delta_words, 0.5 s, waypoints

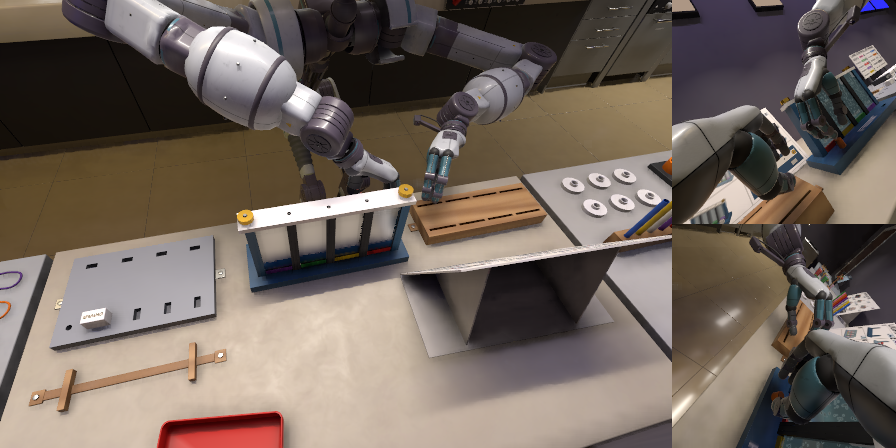R 95 603 541, -2 98 -18, 97 6 23, 33, tips 21 31 153, 30 85 155, 6 85 155. L 242 593 584, -21 73 -65, 22 68 70, 31, tips 21 -32 153, 30 -83 155, 6 -84 155. Camera 669, 2 78 63, 100 -2 0

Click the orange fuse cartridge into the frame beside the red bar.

R right 3 down 18 near 11 tipright 4 close 2t500500500i500499500m500500500 L right 0t500500500m500500500
